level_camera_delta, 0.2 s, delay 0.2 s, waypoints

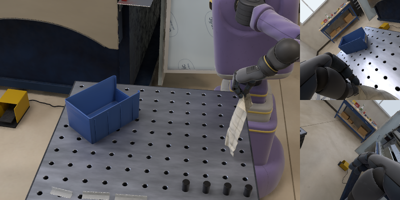R 124 671 1779, 0 100 0, -98 0 18, 83, tips 17 -11 104, 26 92 107, 7 92 107. L 304 752 1039, -2 100 2, 99 2 -17, 0, tips 17 -33 107, 26 -43 107, 7 -43 107. Camera 1815, 1 60 80, 100 -2 0

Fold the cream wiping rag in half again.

R500501500500500500500 L526501496500469500500t500489496i500506497m500504498
